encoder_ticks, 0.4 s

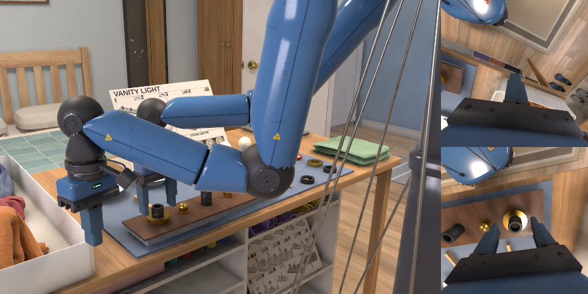R joints -46 33 56 0 -89 59, 456 179 878, 0 0 -100, 21 98 0, 66. L joints 35 2 111 0 -112 -35, 370 420 929, 0 0 -100, 0 100 0, 0. Torso joints 758. Base. Camera -226 811 1319, 58 -75 -31, -79 -61 0
1521,2424,2684,2048,1034,2715,66,2448,2066,3308,2046,769,1648,0,758,0,0,2048

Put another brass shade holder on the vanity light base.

1567,2326,2932,2049,883,2668,70,2447,2066,3309,2046,769,1649,0,758,0,0,2048
